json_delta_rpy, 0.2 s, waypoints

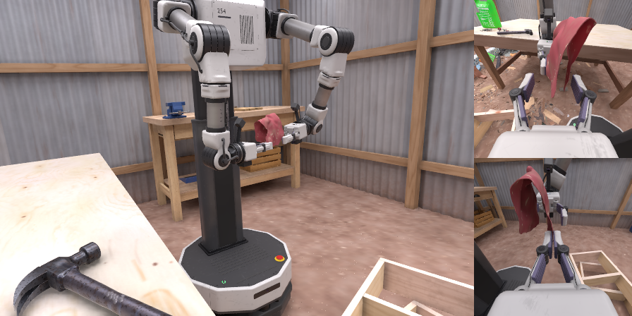R 372 -44 858, -17 98 -1, 98 17 4, 2. L 346 16 872, 17 -98 -14, -98 -17 0, 67. Camera 1146 -615 1035, -84 49 -22, 51 86 -6

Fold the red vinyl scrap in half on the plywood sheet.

{"right": {"position": {"x": 0.1, "y": 0.3, "z": 0.0}, "rotation": {"roll": 0.1, "pitch": -0.1, "yaw": 0.0}, "grip": 0.00}, "left": {"position": {"x": -0.2, "y": 0.0, "z": 0.2}, "rotation": {"roll": -0.1, "pitch": 0.1, "yaw": 0.0}, "grip": 0.73}}
